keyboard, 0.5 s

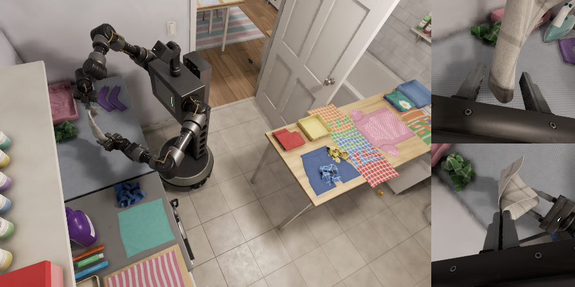R -601 1056 911, -21 98 -2, 98 21 5, 2. L -568 1270 852, -82 35 46, 51 8 86, 54. Base. Camera 2238, 8 83 56, 100 -9 0

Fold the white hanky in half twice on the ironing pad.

L> a1 x5
